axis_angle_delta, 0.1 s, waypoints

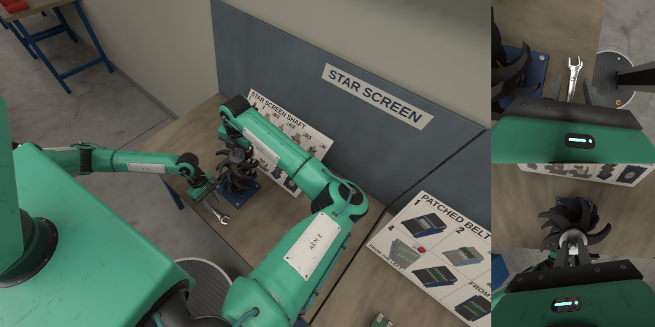R 546 47 261, -1 0 -100, 14 -99 0, 18. L 403 56 65, -7 -54 -84, -99 12 0, 42. Base. Camera 147 -255 956, 46 30 -83, 57 -82 2

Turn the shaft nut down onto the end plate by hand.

right position: 0.0 0.1 0.1; rotation: 0.00 0.00 -1.00 26.5; gripper: 1.5
left position: 0.0 -0.1 0.0; rotation: 1.00 -0.09 -0.03 0.1
base: 0.0 0.0 0.0
